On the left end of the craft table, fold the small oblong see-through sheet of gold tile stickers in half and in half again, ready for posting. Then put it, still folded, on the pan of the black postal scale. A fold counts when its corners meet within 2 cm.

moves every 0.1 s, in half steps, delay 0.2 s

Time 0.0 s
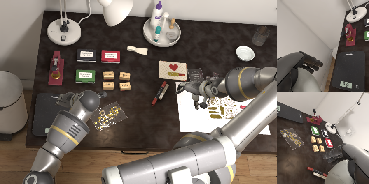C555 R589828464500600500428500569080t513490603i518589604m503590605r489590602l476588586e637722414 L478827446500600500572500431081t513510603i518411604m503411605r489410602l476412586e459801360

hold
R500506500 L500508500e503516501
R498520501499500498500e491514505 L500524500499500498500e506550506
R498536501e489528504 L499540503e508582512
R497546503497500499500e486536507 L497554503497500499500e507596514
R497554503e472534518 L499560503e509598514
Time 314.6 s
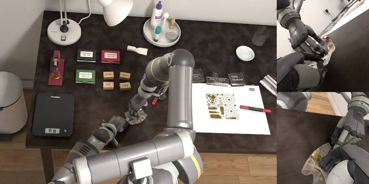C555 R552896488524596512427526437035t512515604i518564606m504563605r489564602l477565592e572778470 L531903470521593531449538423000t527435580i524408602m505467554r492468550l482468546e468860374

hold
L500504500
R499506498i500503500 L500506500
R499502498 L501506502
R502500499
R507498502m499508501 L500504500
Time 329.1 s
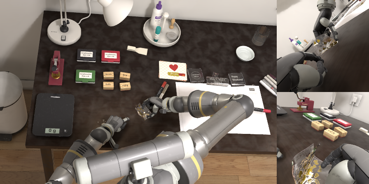C555 R558897490458588479450496587026t516512603i513565605m505537561r492534554l482533549e634807445 L528902470521593531449538423000t527435580i525408602m505467554r492468550l482468546e466859374

L526496514
L535494520
Rt496501501i500499500 L534496524
L532498525
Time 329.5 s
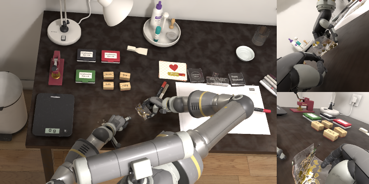C555 R558897490457588480450496587026t516512603i513565605m505537561r492534554l482533549e634807445 L532901472521593531449538423000t527435580i525408602m505467554r492468550l482468546e470859376

Rr500500501 L527500522
L521502518
L518504515
L515506512
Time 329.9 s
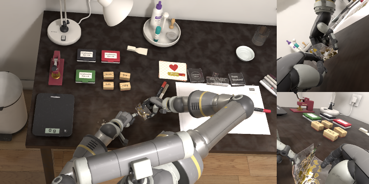C555 R558897490457588480450496587026t517512604i513565605m505537561r492534554l482533549e634807445 L539900476521593531449538423000t527435580i525408602m505467554r492468550l482468546e476858381

L512506511
L507508508
L506510506
L505512507
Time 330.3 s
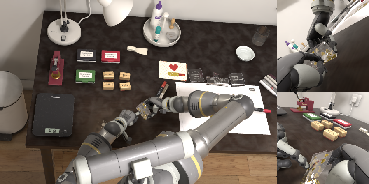C555 R558897490457588480450496587026t517512604i513565605m505537561r492534555l482533549e634807445 L542901478521593531448538423000t527435580i525408602m505467554r492468550l482468546e480857382

L504512505i499499500
L501512502
L499512503
L499510503i500502501
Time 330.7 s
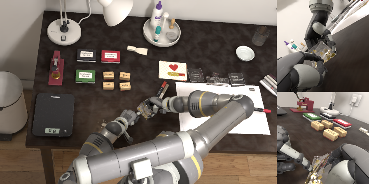C555 R558897490457588480450496587026t517512604i513565605m505537561r492534555l482533549e634807445 L543903479521593531449538423000t527435580i524406601m505467554r492468550l482468546e481857383

hold
Li500503501
Li500504501
Li500504501
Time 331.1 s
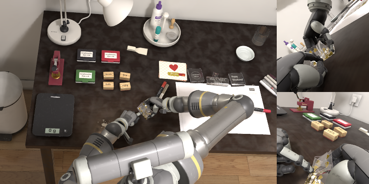C555 R558897490457588480450496587026t517512604i513565605m505537561r492534555l482533549e634807445 L543903479521592532449538423000t527435580i524406601m505467554r492468550l482468546e481858383

R497508499 L496506501i500505502
R495508498 L494506500
R489508493 L488504496
R484508491 L483504493
R483508487 L480504492i499504501
R483508487 L482504491
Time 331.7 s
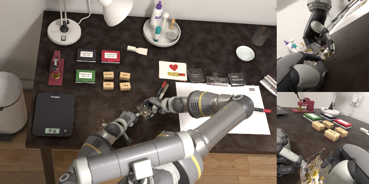C555 R556897489458588479450496587025t515513604i513564605m505537561r492534555l482533549e633807446 L541903478521592532449538423000t527435580i525407602m505467554r492468550l482468546e479858381

R483508489 L482504491
R486508490t497499501i500499500 L485504493
R491508493 L488504496
L493504498
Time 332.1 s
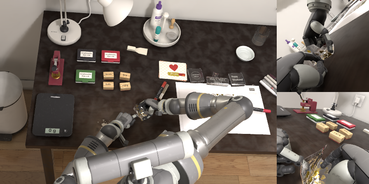C555 R552897486458588480450496587023t515515604i513564605m505537561r492534555l482533549e633809446 L538903475521592532449538423000t527435580i524408602m505467554r492468550l482468546e475859379

R501508497500496500500 Li500503501
R499506498500492500500
R500504500502490499500
R501500502502490499500t498498501 L499504503
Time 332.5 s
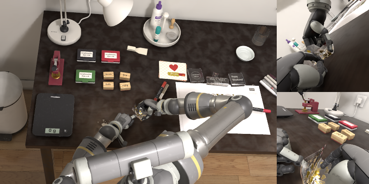C555 R552897486459588477447497584021t514516604i513564605m505537561r492534555l482533549e632808447 L537903475521593531449538423000t527435580i524408602m505467554r492468550l482468546e475859378

R499498503500490500500
R497498503500490500500t498497501i500499500
R501498508501494497500t498498501i500498500
R508498512503500497500t498499500 L500504500
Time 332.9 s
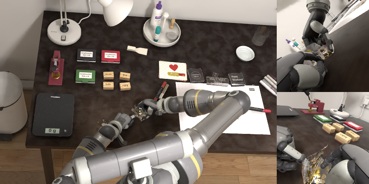C555 R552897486461589474440497580022t515516604i513563605m505537561r492534555l482533549e630805450 L537903475521592531449538423000t527435580i525408602m505467554r492468550l482468546e475859379

R511498513503500497500
R514498514503500497500t499501500i500499500 Li498503502
R512504511501500496500t499500500i500502500m500500502r500500501l501500501
R510506509501500496500t500496500i500505500
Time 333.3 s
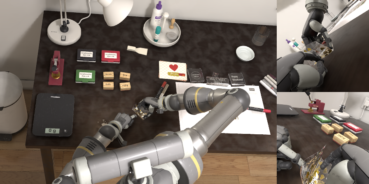C555 R554897488463590476441497580021t513515604i513562605m505537561r492534555l482533549e630803450 L537903475521593531449538423000t527435580i525408602m505467554r492468550l482468546e475859378

R508512506t500496500m500500501 Li499502501
R503510503
R502510499t498497500
hold
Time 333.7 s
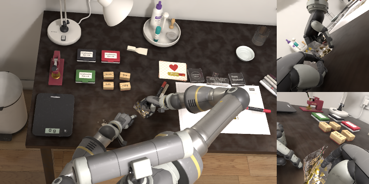C555 R556897490465591477441498580025t515514604i513566605m505537562r492534556l482533550e629802450 L537903475521592532449538423000t527435580i524407602m505467554r492468550l482468546e475859378

Rt497496500
Rt496495500
Rt495494500 L499498503
L497486503i499502500
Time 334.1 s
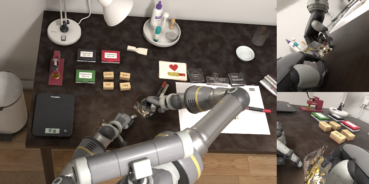C555 R556897490465591476441498580024t515515604i513567605m505536562r492534556l483533550e629802450 L537903475521592532449538423000t527435580i524407602m505467554r492468550l482468546e475859378

Rt494493501 L496470501i499502500
Rt494493501 L496454499i500500499
Rt493492501i499501500 L497448503i501498499
L505452509e489474517
